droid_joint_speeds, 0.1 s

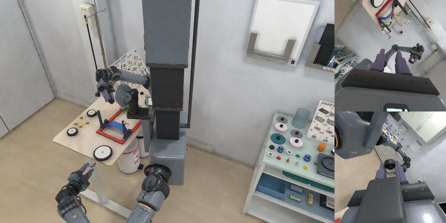R joints 92 72 -60 110 -22 82 52, 342 -194 1370, -44 88 -17, 55 42 72, 28. L joints 67 69 -61 118 -33 48 13, 411 113 1156, -15 -97 -21, 52 -26 82, 31. Torso joints 387. Base. Camera -66 856 2228, 6 -75 -66, -100 -8 -1

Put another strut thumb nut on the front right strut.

[-0.36, 0.05, -0.27, 0.11, -0.33, -0.37, 0.16, 1.00, 0.22, -0.54, 0.03, 0.13, -0.05, -0.59, -0.21, 0.56, 0.000, 0.000, 0.000, 0.00]
